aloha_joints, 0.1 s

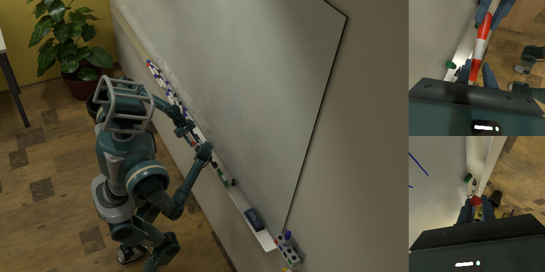R joints 16 -4 -26 111 30 -87 96, 440 57 885, 31 66 -68, -74 -28 -61, 23. L joints 61 65 -83 118 -102 37 -35, 431 148 860, 31 -59 -74, -95 -17 -26, 27. Torso joints 375. Base. Camera -232 -1250 2519, 32 62 -72, 90 -44 2
[1.062, 1.129, -1.449, 2.066, -1.781, 0.651, -0.609, 0.24, 0.288, -0.073, -0.448, 1.938, 0.525, -1.522, 1.671, 0.21, 0.375, 0.000, 0.000, 0.000]

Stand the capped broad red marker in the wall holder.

[1.066, 1.133, -1.447, 2.068, -1.774, 0.656, -0.612, 0.30, 0.287, -0.071, -0.446, 1.940, 0.528, -1.523, 1.670, 0.00, 0.375, 0.000, 0.000, 0.000]
